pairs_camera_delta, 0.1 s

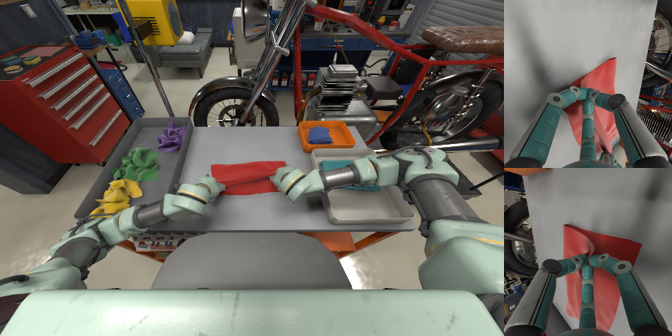R 120 33 694, -1 -7 100, -37 93 6, 3, tips 0 -9 146, 7 7 146, -8 4 145. L -156 64 668, -1 -8 100, -39 -92 -7, 0, tips 0 2 146, 4 -4 145, -11 -6 143. Base. Head 0 52. Camera 1489, 0 -61 -79

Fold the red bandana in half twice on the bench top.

R: position x=+1 y=+3 z=+4 grip=+15 thumb thumb_x=+0 thumb_y=+21 thumb_z=-13 index index_x=-25 index_y=-18 index_z=-21 middle middle_x=+24 middle_y=-13 middle_z=-18 | L: position x=+0 y=+4 z=+3 grip=+16 thumb thumb_x=+0 thumb_y=-21 thumb_z=-14 index index_x=-24 index_y=+15 index_z=-19 middle middle_x=+18 middle_y=+11 middle_z=-12 | head pan=-0.1 tilt=+0.0
